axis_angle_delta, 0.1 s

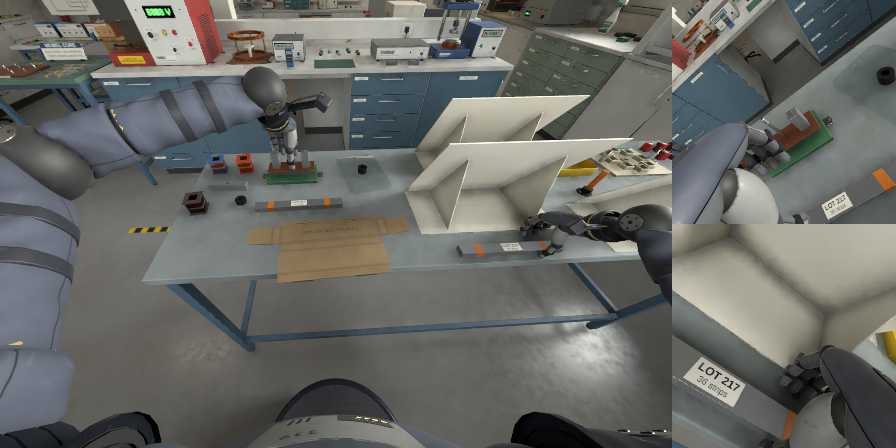R 502 -547 16, 0 0 -100, 100 4 0, 58, tips 15 10 125, 21 83 126, 4 84 125, -13 84 122, -27 86 109. L 658 116 181, 0 0 -100, -100 -9 0, 54, tips 15 -13 124, 21 -81 125, 4 -82 125, -12 -82 122, -28 -84 109. Base. Head 0 49. Camera 129 0 518, 66 0 -75, 0 -100 0

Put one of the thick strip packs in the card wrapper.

right position: -0.8 1.8 0.2; thumb: 0.0 -0.1 0.0; index: 0.1 0.0 0.0; middle: 0.0 0.0 0.0; ring: 0.0 0.0 0.0; little: 0.0 0.0 0.0
left position: 0.0 0.0 0.0; thumb: 0.0 0.0 0.0; index: 0.0 0.1 0.0; middle: 0.0 0.0 0.0; ring: 0.0 -0.1 0.0; little: 0.0 0.0 0.0
